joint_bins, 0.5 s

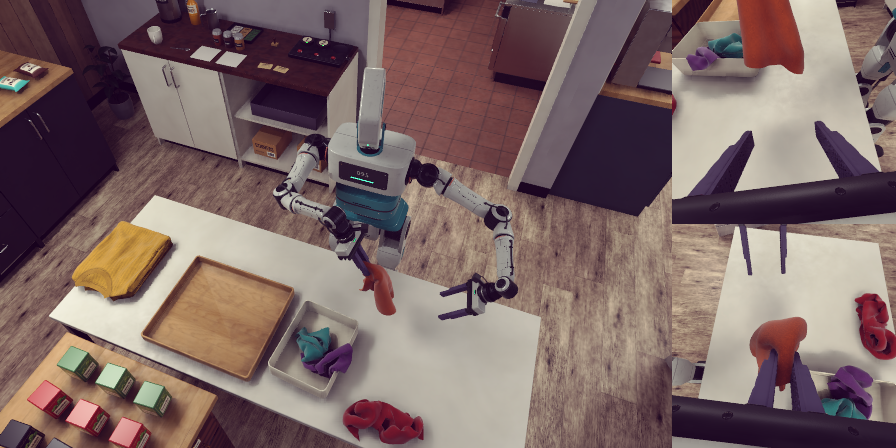R joints 91 1 -65 69 91 -85 -17, 500 143 329, 4 50 -87, 100 -8 0, 17. L joints 48 76 -48 68 126 -89 -94, 446 435 167, 12 -70 -71, -99 -17 0, 90. Torso joints 397. Base. Camera 1416 381 1721, -59 -23 -77, -36 93 -1

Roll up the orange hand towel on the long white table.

122 120 121 126 125 124 120 20 129 128 127 128 127 128 128 179 129 128 128 128
